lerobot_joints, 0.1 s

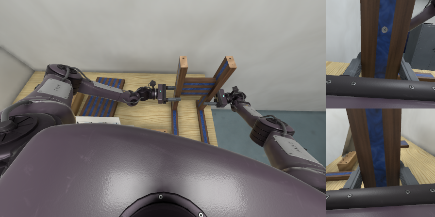R joints 49 22 -94 20 28 104 -105, 521 -147 140, -25 97 -1, 97 25 0, 64. L joints 63 44 -122 87 41 33 -110, 478 18 189, 25 -97 1, -97 -25 0, 64. Torso joints 759. Base. Camera 114 17 728, 42 11 -90, 25 -97 0
{"right_j1.pos": 49.2, "right_j2.pos": 22.2, "right_j3.pos": -94.0, "right_j4.pos": 20.4, "right_j5.pos": 27.9, "right_j6.pos": 103.6, "right_j7.pos": -105.1, "right_grip.pos": 58, "left_j1.pos": 62.5, "left_j2.pos": 43.7, "left_j3.pos": -121.7, "left_j4.pos": 86.9, "left_j5.pos": 41.2, "left_j6.pos": 32.8, "left_j7.pos": -110.1, "left_grip.pos": 58, "t1.pos": 758.7, "forward.pos": 0.0, "left.pos": 0.0, "turn_left.pos": 0.0}

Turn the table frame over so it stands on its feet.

{"right_j1.pos": 49.4, "right_j2.pos": 22.2, "right_j3.pos": -94.0, "right_j4.pos": 20.4, "right_j5.pos": 27.7, "right_j6.pos": 103.6, "right_j7.pos": -105.1, "right_grip.pos": 49, "left_j1.pos": 62.4, "left_j2.pos": 43.8, "left_j3.pos": -121.2, "left_j4.pos": 86.9, "left_j5.pos": 40.8, "left_j6.pos": 32.9, "left_j7.pos": -108.2, "left_grip.pos": 49, "t1.pos": 758.3, "forward.pos": 0.2, "left.pos": 0.1, "turn_left.pos": 0.0}
